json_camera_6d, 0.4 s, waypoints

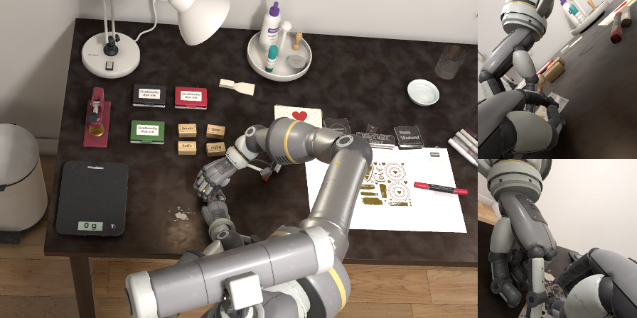R -82 98 1838, -40 68 61, -69 22 -69, 0, tips 13 38 102, 17 50 105, 3 48 105, -11 44 103, -24 45 92. L -59 152 1849, -18 23 96, 15 97 -21, 0, tips 27 -65 80, 24 -92 102, 5 -33 54, -8 -32 50, -18 -32 46. Camera 2360, 12 -56 -82
{"right": {"position": [-0.082, 0.098, 1.838], "rotation": [0.605, 0.700, -0.379, -0.688, 0.219, -0.692], "gripper": 0.000, "thumb": [0.013, 0.038, 0.102], "index": [0.017, 0.050, 0.105], "middle": [0.003, 0.048, 0.105], "ring": [-0.011, 0.044, 0.103], "little": [-0.024, 0.045, 0.092]}, "left": {"position": [-0.059, 0.152, 1.849], "rotation": [0.972, -0.102, 0.211, 0.147, 0.967, -0.208], "gripper": 0.000, "thumb": [0.027, -0.065, 0.080], "index": [0.024, -0.092, 0.102], "middle": [0.005, -0.033, 0.054], "ring": [-0.008, -0.032, 0.050], "little": [-0.018, -0.032, 0.046]}}

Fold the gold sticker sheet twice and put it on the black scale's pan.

{"right": {"position": [-0.081, 0.101, 1.842], "rotation": [0.605, 0.698, -0.383, -0.698, 0.234, -0.676], "gripper": 0.000, "thumb": [0.014, 0.042, 0.101], "index": [0.017, 0.045, 0.104], "middle": [0.003, 0.045, 0.104], "ring": [-0.011, 0.045, 0.102], "little": [-0.023, 0.045, 0.092]}, "left": {"position": [-0.059, 0.153, 1.851], "rotation": [0.972, -0.102, 0.213, 0.149, 0.965, -0.217], "gripper": 0.000, "thumb": [0.027, -0.066, 0.079], "index": [0.024, -0.088, 0.104], "middle": [0.004, -0.033, 0.054], "ring": [-0.008, -0.032, 0.049], "little": [-0.019, -0.031, 0.046]}}
